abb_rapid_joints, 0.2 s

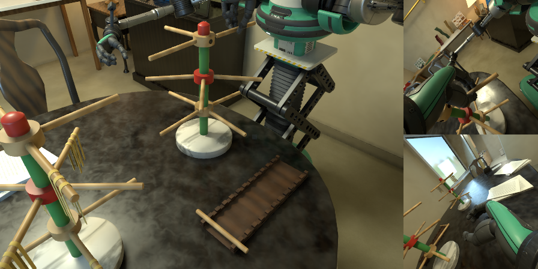R joints 63 50 -53 58 145 -57 -7, 638 -249 220, -11 96 -27, 99 11 1, 30, tips 15 24 124, 24 69 126, 6 69 125, -10 40 67, -21 39 59. L joints 118 59 -89 113 133 -65 -37, 404 75 354, 0 -14 -99, 0 99 -14, 8, tips 15 -35 124, 24 -59 125, 7 -58 126, -10 -42 56, -22 -41 51. Torso joints 231. Base. Camera 1019 674 627, -50 -61 -61, -78 63 0
T_ROB_R: MoveAbsJ [63.1,50.4,-52.7,58.0,145.3,-57.0,-6.8], vmax, fine, tool0;
T_ROB_R: g_MoveTo 30.3;
T_ROB_R: Set_thumb [14.7,23.9,124.4];
T_ROB_R: Set_index [23.8,69.4,125.6];
T_ROB_R: Set_middle [6.2,69.0,125.5];
T_ROB_R: Set_ring [-9.7,40.2,66.5];
T_ROB_R: Set_little [-20.9,38.7,59.4];
T_ROB_L: MoveAbsJ [118.1,58.6,-89.4,112.8,132.6,-64.7,-37.2], vmax, fine, tool0;
T_ROB_L: g_MoveTo 7.7;
T_ROB_L: Set_thumb [15.4,-35.4,124.3];
T_ROB_L: Set_index [23.6,-58.6,125.0];
T_ROB_L: Set_middle [6.7,-57.6,125.6];
T_ROB_L: Set_ring [-10.0,-41.9,56.3];
T_ROB_L: Set_little [-21.7,-41.5,51.0];
Set_torso [231.4];
Set_base [0.0,0.0,0.0];

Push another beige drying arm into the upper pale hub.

T_ROB_R: g_MoveTo 29.9;
T_ROB_R: Set_thumb [14.6,24.0,124.4];
T_ROB_R: Set_index [23.7,68.9,125.8];
T_ROB_R: Set_middle [6.2,69.2,125.5];
T_ROB_R: Set_ring [-9.8,40.2,66.6];
T_ROB_R: Set_little [-21.3,39.3,59.2];
T_ROB_L: MoveAbsJ [118.1,58.5,-89.3,112.7,132.7,-64.7,-37.1], vmax, fine, tool0;
T_ROB_L: g_MoveTo 0.0;
T_ROB_L: Set_thumb [15.5,-43.8,122.0];
T_ROB_L: Set_index [22.5,-55.4,123.7];
T_ROB_L: Set_middle [5.5,-52.7,122.7];
T_ROB_L: Set_ring [-10.1,-42.1,56.1];
T_ROB_L: Set_little [-21.1,-40.6,51.7];
Set_base [-0.1,0.1,0.0];
